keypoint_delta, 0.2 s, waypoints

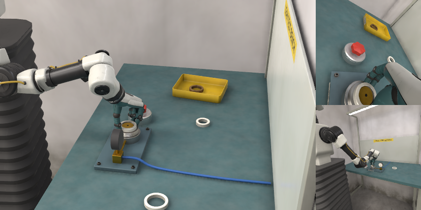R -98 762 1275, 0 100 0, 69 0 72, 50, tips 16 13 124, 23 78 125, 6 79 125, -10 43 56, -22 42 51. Base. Camera 1679, 0 48 88, 100 0 0

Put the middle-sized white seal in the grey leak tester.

R500500500496500490505500509t500494500i500507500m500507500r500500501l501499501 B500500500
